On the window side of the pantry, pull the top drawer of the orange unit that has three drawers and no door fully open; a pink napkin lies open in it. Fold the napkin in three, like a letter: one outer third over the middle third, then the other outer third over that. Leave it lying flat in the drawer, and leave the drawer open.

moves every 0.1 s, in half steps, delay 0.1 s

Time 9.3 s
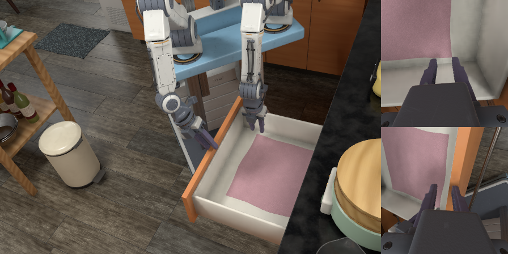C547 R478756459540592494417539540026e455632496 L518779494508599515412500547026e524650513

R554556413506508542500 L494530504
R535590436506506540500
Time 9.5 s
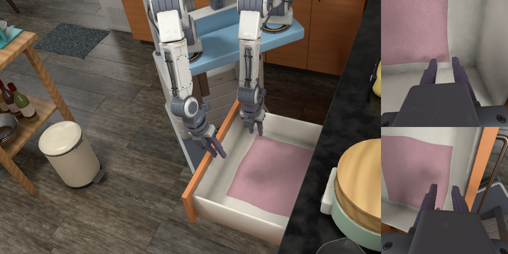C547 R484757450528596496414527543026e463635493 L517784495508599515412500547026e522653512

R516618465506506534500
R503632484505504530500
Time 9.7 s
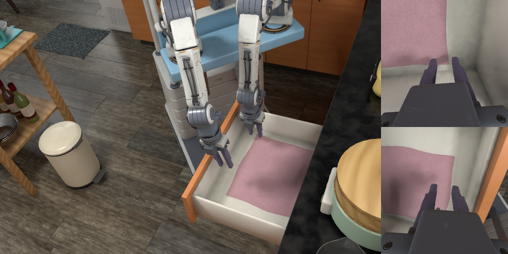C547 R488763444517599497412516544026e470641488 L517786496508599515412500547026e521655511

R496620496503504522500
R494598502501502518500
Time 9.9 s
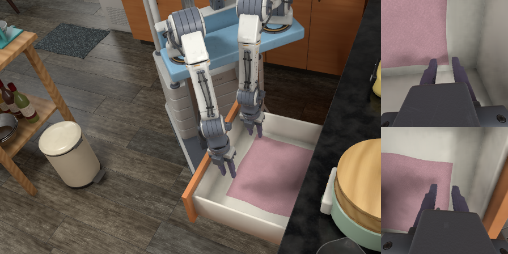C547 R488773441508600499411507546026e474650482 L517786495508599515412500547026e521655511

R496560502
R498530502
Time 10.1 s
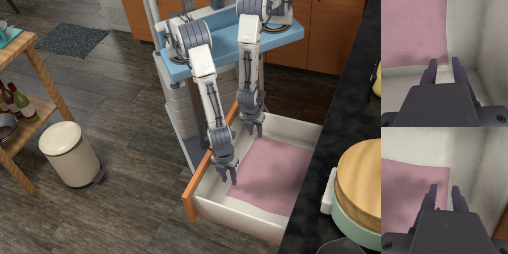C547 R488783441502600500412502547026e477657479 L517786495508599515412500547026e521655511

hold
hold
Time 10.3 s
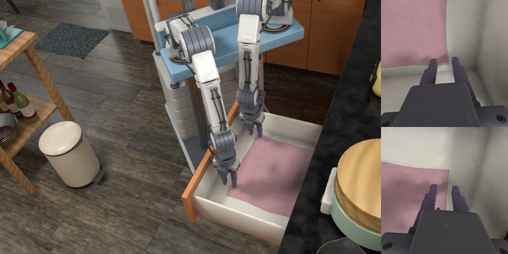C547 R488786442500600500411500546026e478659478 L517786495508599515412500547026e521655511

hold
hold
hold
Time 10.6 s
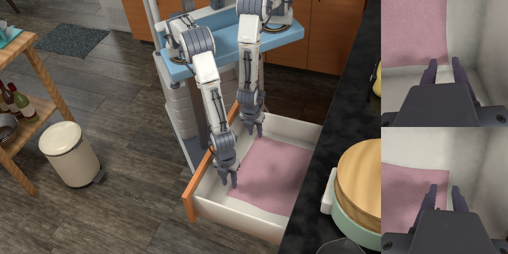C547 R488786442500600500411500547026e478659478 L517786495508599515412500547026e521655511

hold
L500502500
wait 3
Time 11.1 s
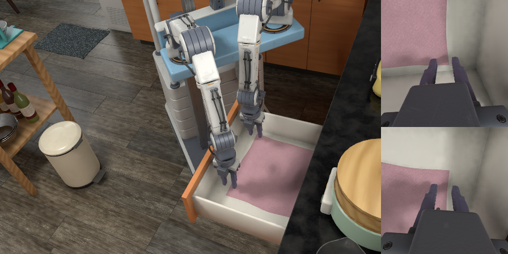C547 R488786442500600500412500547026e478659478 L517786495508599515412500547026e521655511

R500518502500502500500 L498518498500502500500
R498536504 L498534498
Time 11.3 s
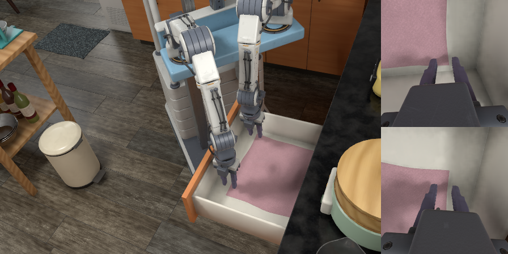C547 R488786442500600500412500547026e478659478 L517786495508599515412500547026e521655511

R498546504 L498546498
R498542502500502500500 L500542500
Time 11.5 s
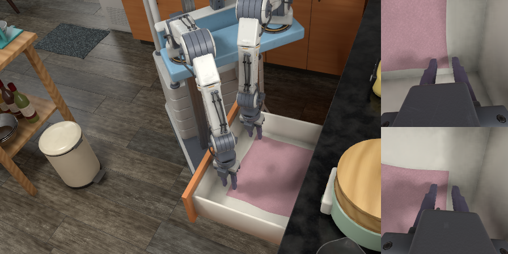C547 R488790442500600500412500547026e478661477 L517789495508599515412500547026e521657510

R500528502 L500530500
R500516500
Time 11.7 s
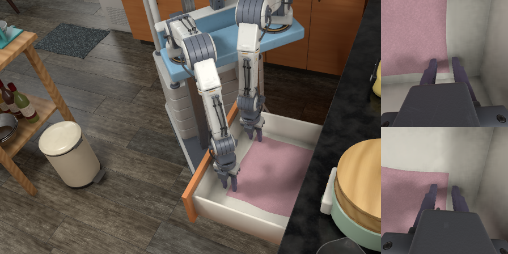C547 R487793442500600500412500548026e479664476 L516793495508599515412500548026e520660508

R502508500 L502506500
R504508498500500500491 L504506498500502500491
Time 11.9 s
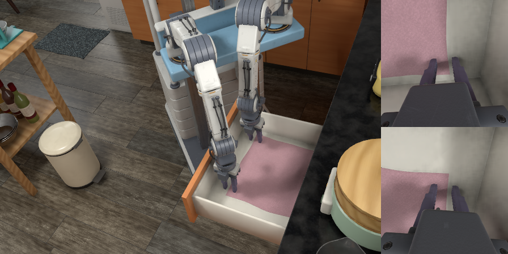C547 R488794442500600500412500548026e479665475 L517793495508599515412500547026e520661508

R506508498 L506506498
R508508498502500502492 L508506498502502500491
